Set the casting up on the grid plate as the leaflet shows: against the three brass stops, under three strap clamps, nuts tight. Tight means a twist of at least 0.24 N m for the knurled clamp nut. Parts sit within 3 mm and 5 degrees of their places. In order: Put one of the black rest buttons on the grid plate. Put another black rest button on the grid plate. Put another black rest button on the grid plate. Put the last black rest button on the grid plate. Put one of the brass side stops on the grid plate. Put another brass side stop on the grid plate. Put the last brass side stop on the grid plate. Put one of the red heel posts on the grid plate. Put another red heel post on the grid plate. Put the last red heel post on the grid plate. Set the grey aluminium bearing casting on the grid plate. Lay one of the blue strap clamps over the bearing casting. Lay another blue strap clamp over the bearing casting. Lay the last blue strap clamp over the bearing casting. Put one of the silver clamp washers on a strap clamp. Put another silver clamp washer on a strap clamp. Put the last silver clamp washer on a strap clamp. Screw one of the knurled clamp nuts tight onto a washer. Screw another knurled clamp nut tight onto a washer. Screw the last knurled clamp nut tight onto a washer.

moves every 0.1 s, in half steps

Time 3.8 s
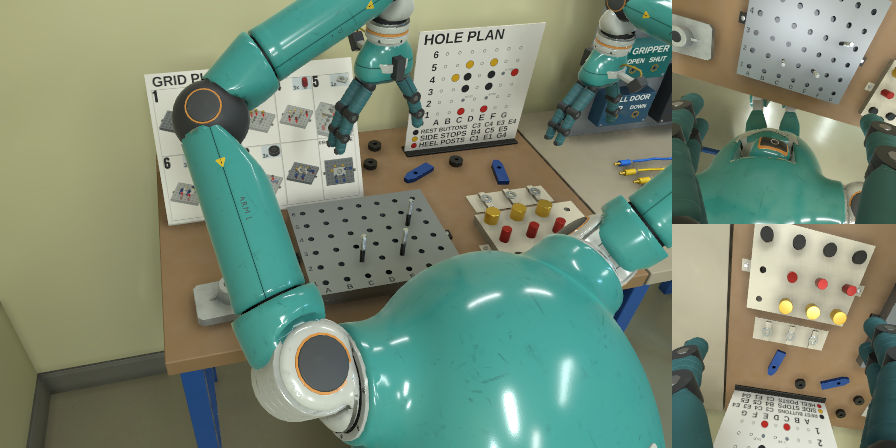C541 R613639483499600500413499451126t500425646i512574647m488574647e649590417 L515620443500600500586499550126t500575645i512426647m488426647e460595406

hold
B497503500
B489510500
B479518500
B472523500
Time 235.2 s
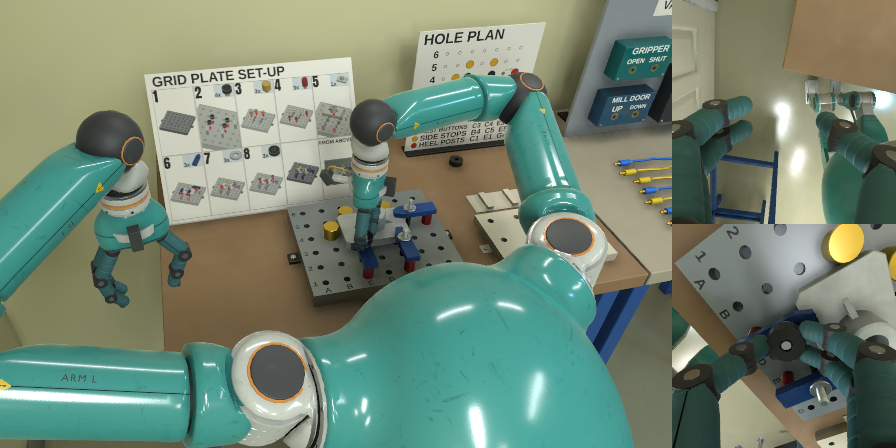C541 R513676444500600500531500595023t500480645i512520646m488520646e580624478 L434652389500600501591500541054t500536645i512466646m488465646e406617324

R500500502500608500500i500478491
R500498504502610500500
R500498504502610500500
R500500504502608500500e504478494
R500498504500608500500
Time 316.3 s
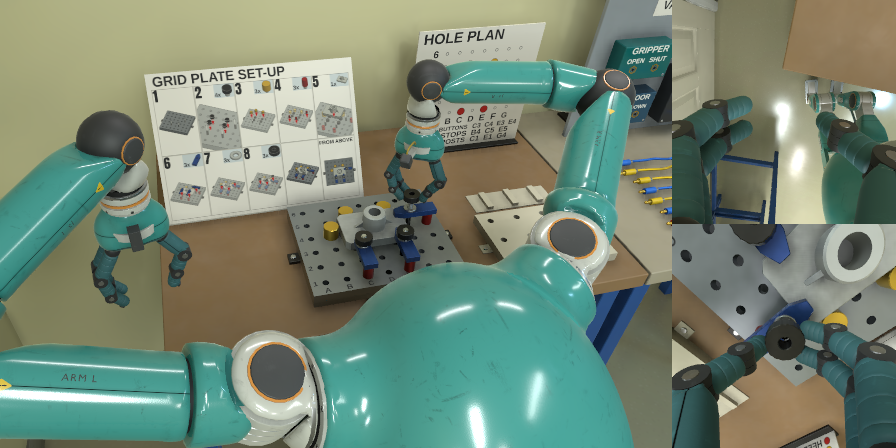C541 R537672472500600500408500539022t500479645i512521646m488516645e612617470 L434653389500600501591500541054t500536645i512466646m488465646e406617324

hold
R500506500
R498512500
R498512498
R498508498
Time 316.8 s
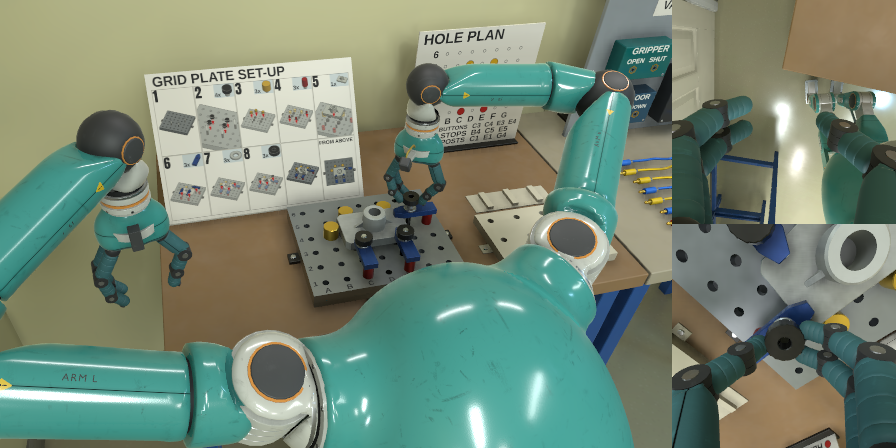C541 R537674472500600500408500539022t500479645i512521646m488516645e612618470 L434652389500600501591500541054t500536645i512466646m488465646e406617324

Rm500489497
hold
hold
R498502498
R498504498
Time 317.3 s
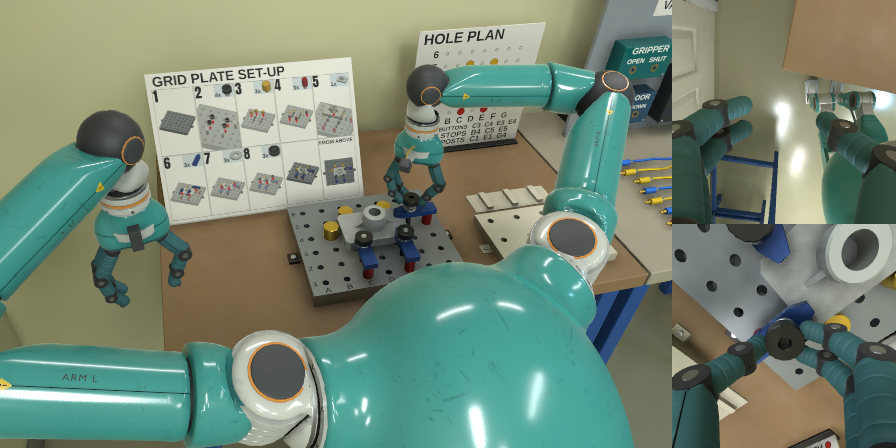C541 R537675472500600500408500539022t500479645i512521646m488516646e612618470 L434653389500600501591500541054t500536645i512466646m488465646e406617324

hold
hold
hold
R498500498
R498502498
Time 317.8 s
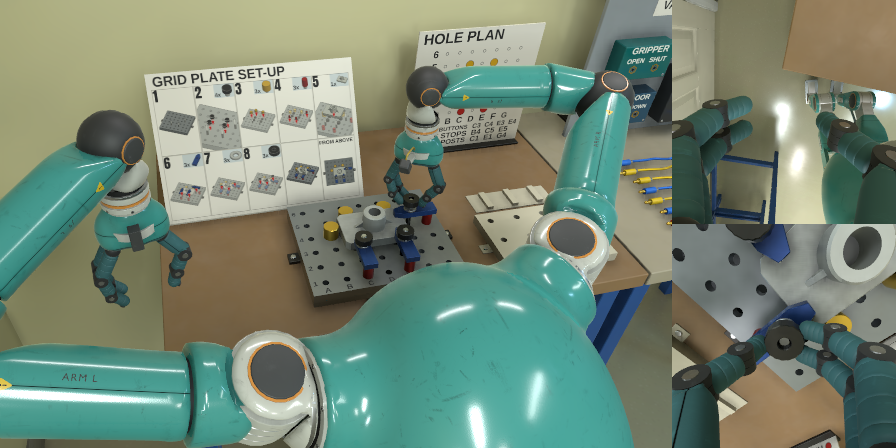C541 R537676472500600500408500539022t500479645i512520646m488516646e612618470 L434653389500600501591500541054t500536645i512466646m488465646e406617324

hold
hold
R498502498
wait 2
R498502496500544500500t500527488i500477491m500484494
R498502496500590500500t500528487i500476490m500483493e500494498
R498502496500606500500
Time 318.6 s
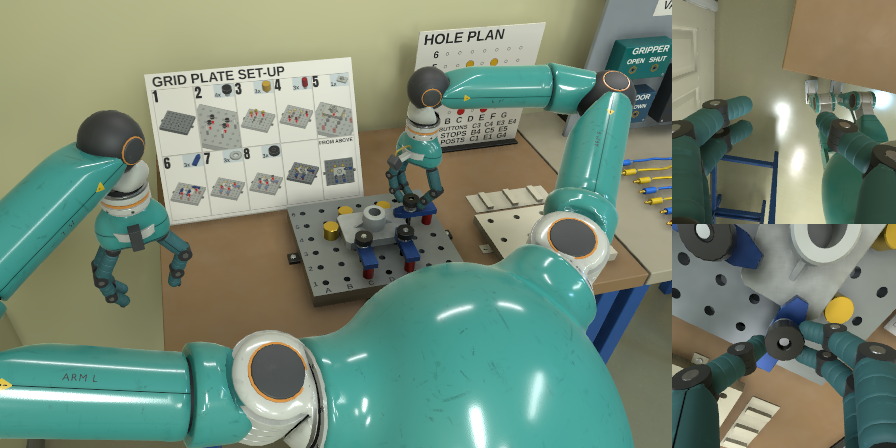C541 R537676472500600500432500573022t500479645i512520646m488516646e612618470 L434652389500600501591500541054t500536645i512466646m488465646e406617324

R498502496500608500500e498488496
R496502498500610500500
R496502498500610500500
R496502498500608500500
R496502500502608500500e498492498
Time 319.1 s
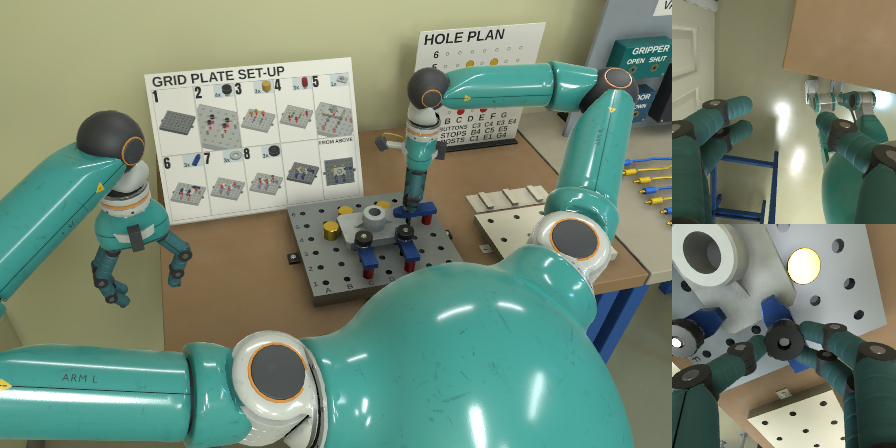C541 R537676471500600500527500596022t500479645i512520646m488516646e612616469 L434652389500600501591500541054t500536645i512466646m488465646e406617324

R496502500502610500500
R496502502500610500500
R496502502500608500500e496492498
R496502504502608500500
R496502504502610500500e498488496
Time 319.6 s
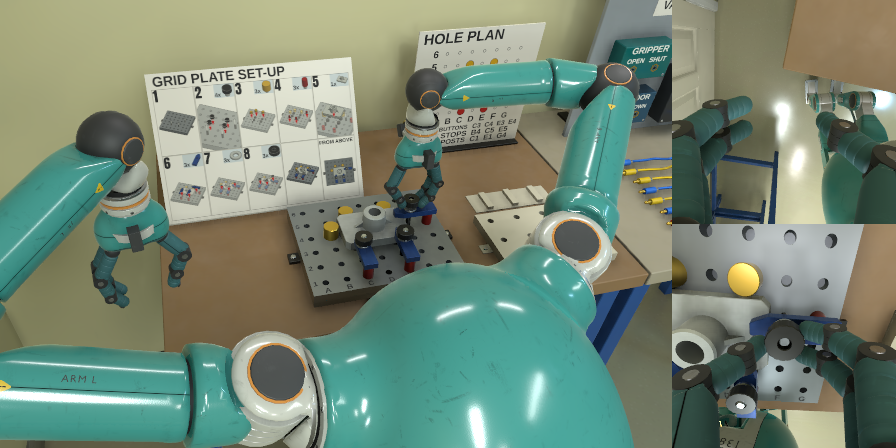C541 R536676471500600500596500528022t500479645i512520646m488516646e612614469 L434653389500600501591500541054t500536645i512466646m488465646e406617324

R498502504502610500500
R498502504500608500500
R500502504500608500500
R500502504502608500500e500490496
R500502504502608500500
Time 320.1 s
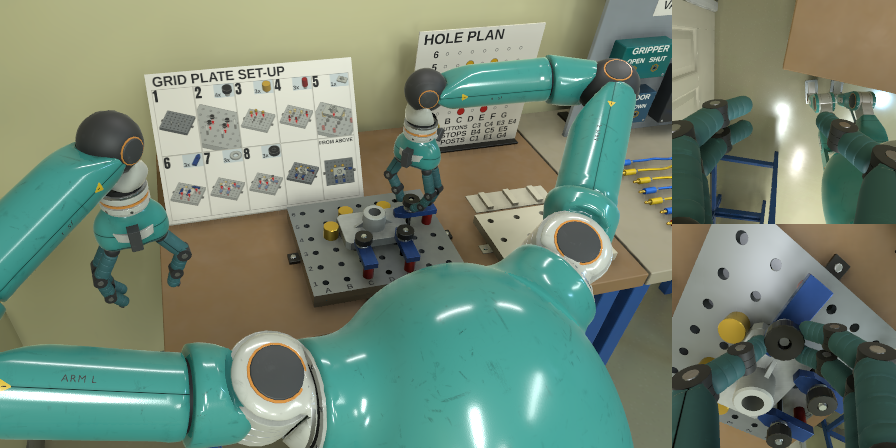C541 R536676471500600500575500433022t500479645i512520646m488516646e611612468 L434652389500600501591500541054t500536645i512466646m488465646e406617324

R502502504500610500500
R502502504500610500500e498490496
R504502502500608498500
R504502502500608498500
R504502502500610500500e502490494
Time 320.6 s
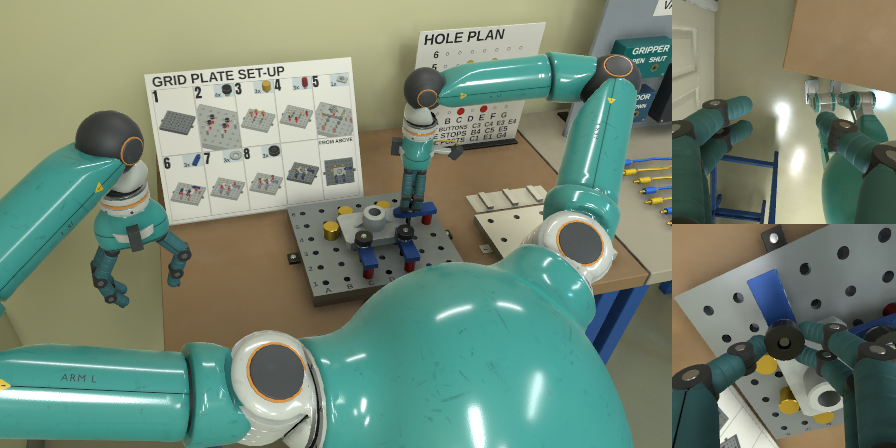C541 R535676472500600500483500402022t500479645i512520646m488516646e611610467 L434653389500600501591500541054t500536645i512466646m488465646e406617324

R504500500500610500500
R504500498500610500500
R504502498500610498500
R504500498500608498500e498486494
R502500496500602500500
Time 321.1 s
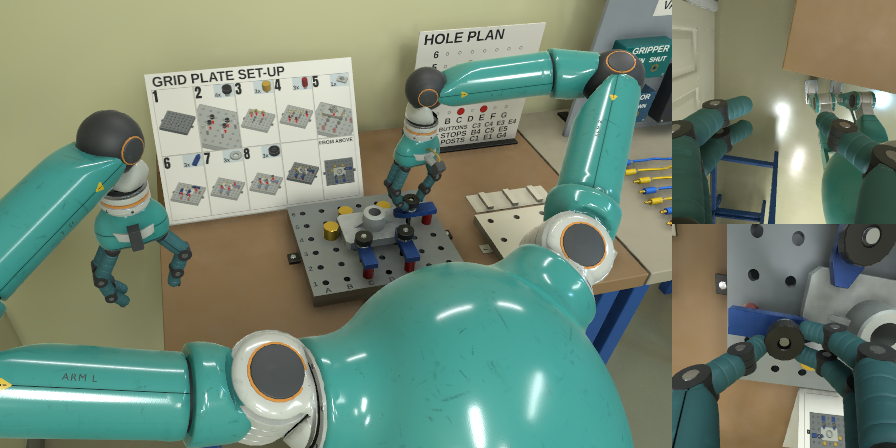C541 R536676473500600500407500463022t500479645i512520646m488516646e611607466 L434652389500600501591500541054t500536645i512466646m488465646e406617324

R502500496500564500500
hold
hold
R500500496500502500500
hold
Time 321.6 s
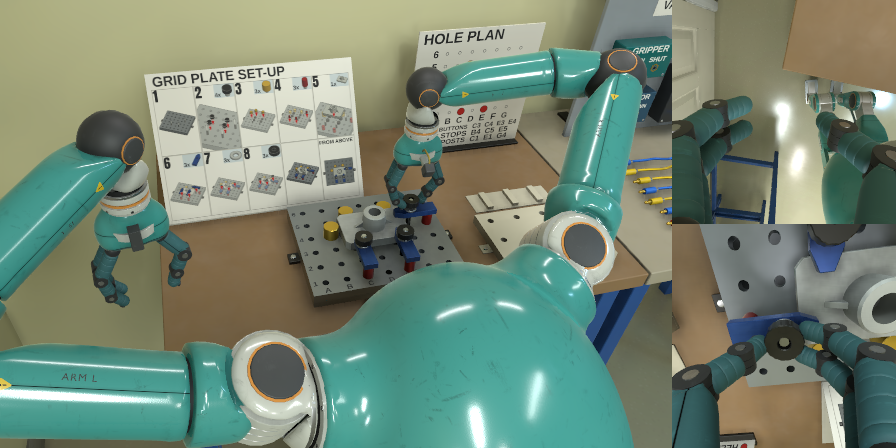C541 R536676473499600501402500481022t500479645i512520646m488516646e611607465 L434653389500600501591500541054t500536645i512466646m488465646e406617324

hold
R502502496t500522491i500482493m500487495
R504502496498498498500t500508498i500493498m500496499
R504502494498494498500t500499500i500501500m500501500
R502502496500484500500t500498500i500502500m500502500
R502502496500446500500t500497500i500503500m500503500
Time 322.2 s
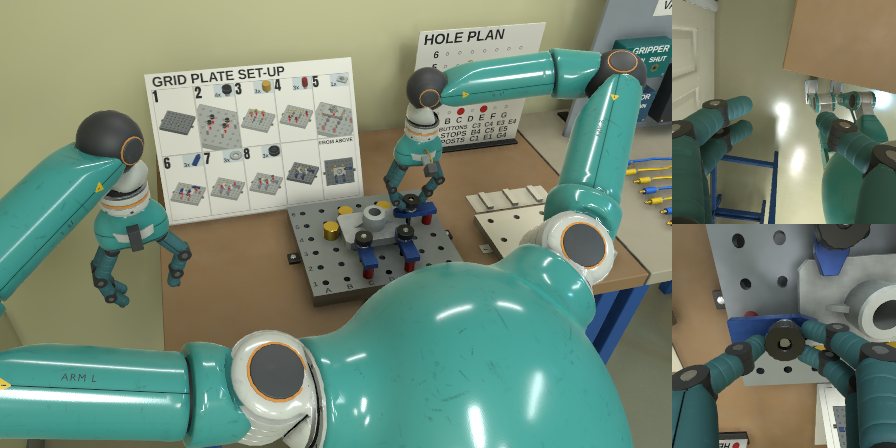C541 R536676472499600501405500470027t500477645i512523646m488519646e611607465 L434653389500600501591500541054t500536645i512466646m488465646e406617324

R502502498500408500500t500497500m500502500
R502502500498392498500i500502500e498506504
R502500500500388498500t500499500i500501500m500500499
R500500500500388500500i500499500
R500500500500388500500t500501500i500499500e498508504
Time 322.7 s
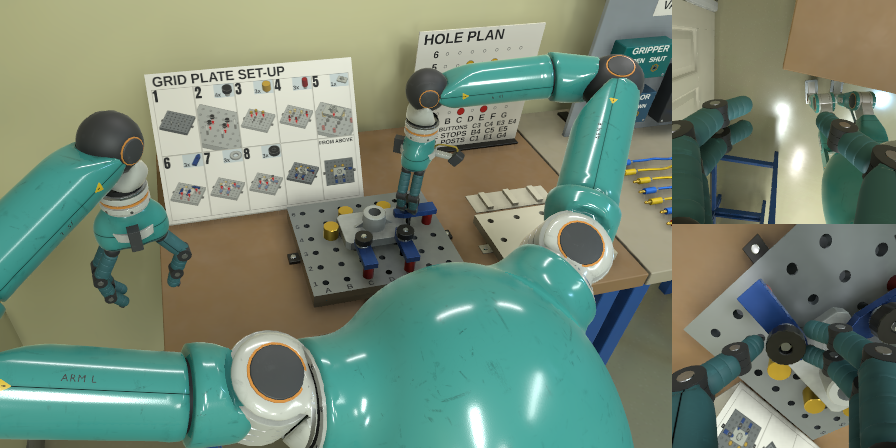C541 R537676472500600500476500403032t500474645i512524646m488522646e612610467 L434653389500600501591500541054t500536645i512466646m488465646e406617324

R498500502500388500500
R498500500500388500500
R500500500498388500500m500498500e500506502
R500500500500388500500
R498500500500388500500m500497500
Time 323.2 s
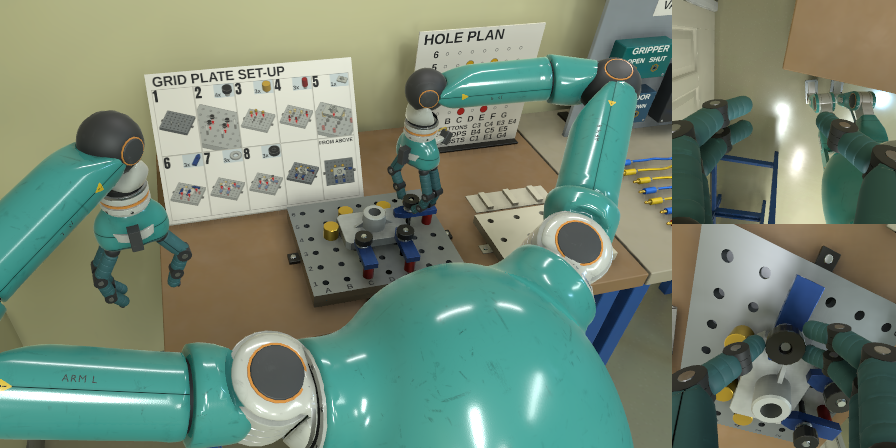C541 R536676472500600500573500432030t500475645i512524646m488522646e611611467 L434653389500600501591500541054t500536645i512466646m488465646e406617324

R500500500500390500500m500497499e500504502
R500500500500390500500
R500500500500388500500
R500500500498390500500
R500500500498390500500e500504502
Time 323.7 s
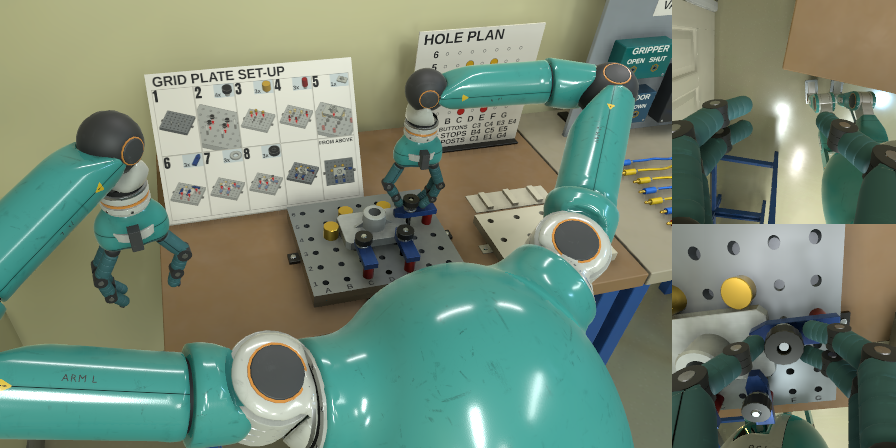C541 R536676472500600500596500529030t500475645i512524646m488520646e612614469 L434653389500600501591500541054t500536645i512466646m488465646e406617324

R500500498500390500500
R500500498500390500500
R500502500498388500500
R500500500498388500500e502502500
R500500500500388500500m500499500
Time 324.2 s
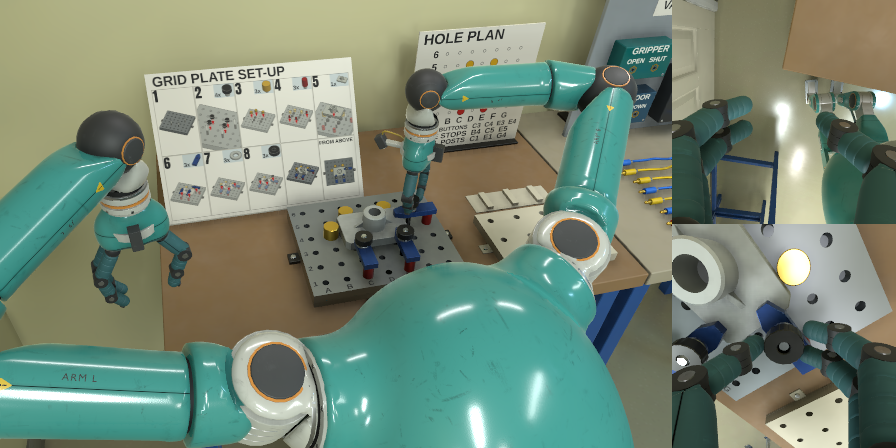C541 R536676472500600500522500598030t500475645i512524646m488520645e612615469 L434653389500600500591500541054t500536645i512466646m488465646e406617324

R502500500500388500500
R502500500498388500500
R502500500498390500500e502502500
R500500500500390500500
R500498500500388500500
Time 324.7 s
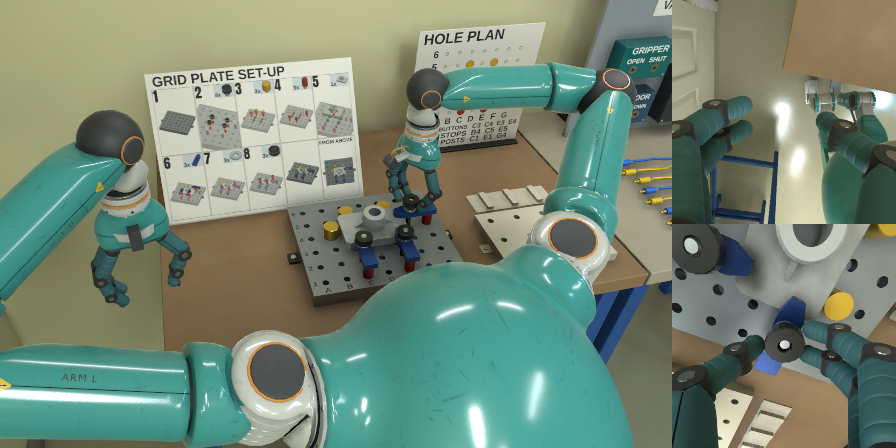C541 R537676472500600501426500567030t500475645i512524646m488520646e612617470 L434652389500600501591500541054t500536645i512466646m488465646e406617324

R502500500498388500500m500499501
R502500500498396500500
R500502500500434500500e500500500
hold
Rm500499499
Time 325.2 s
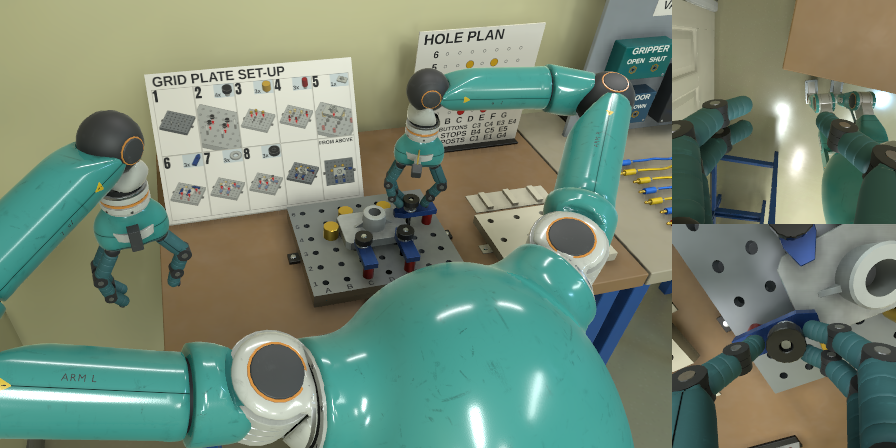C541 R537676472500600500401500513030t500475645i512524646m488521647e612619470 L434653389500600501591500541054t500536645i512466646m488465646e406617324

Rm500499499
Rt500504500i500497500m500499500
R500496498t500505500i500496500m500500501
R500494496
R500494496500502500500t500501500i500500501m500499500
R500496498500504500500t500510496i500493497m500489496
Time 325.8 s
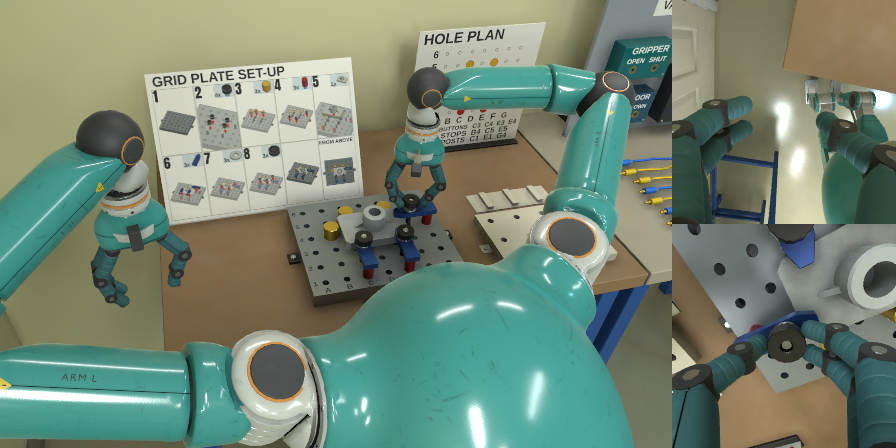C541 R537675471500600500401500514027t500478646i512523647m488522648e612618470 L434653389500600501591500541054t500536645i512466646m488465646e406617324

R500498498500512500500t500521491i500484494m500480492
R500500500500526500500t500529486i500477491m500474489
R500498498500558500500i500479492
R500498498500592500500m500475490
R498498498500608500500e498488496
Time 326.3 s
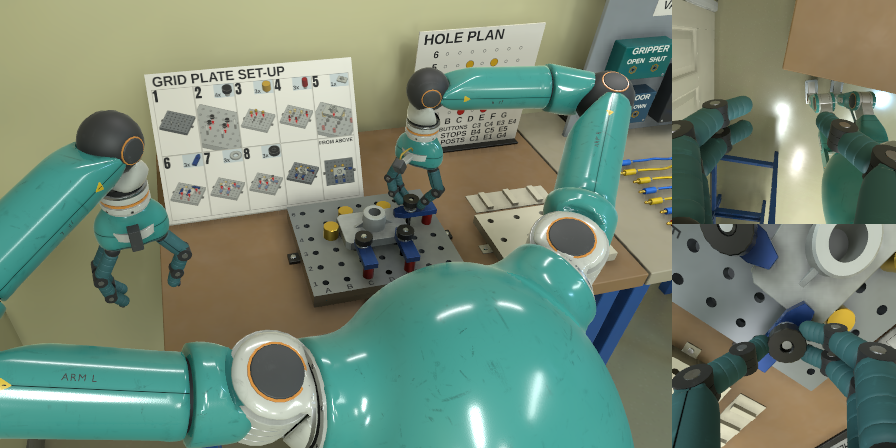C541 R537676471500600500422500563023t500480645i512520646m488520647e612618470 L434653389500600501591500541054t500536645i512466646m488465646e406617324

R498498498500610500500
R498498500502610500500
R500498500502612500500e500490496
R500498500500612500500
R500498500500612500500
